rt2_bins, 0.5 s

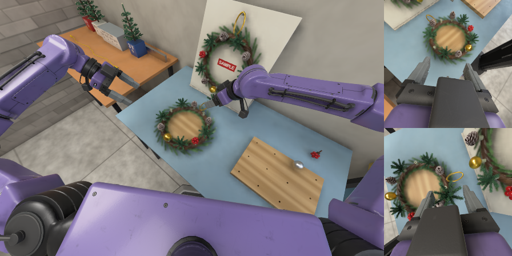R 522 -36 151, 37 44 -81, 75 -66 -1, 71. L 462 297 206, 2 -71 -71, -100 -3 1, 84. Base. Camera 117 9 571, 51 7 -86, 13 -99 0

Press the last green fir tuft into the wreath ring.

0 131 144 79 128 128 128 82 128 128 128 128 128 128 27 128 128 128
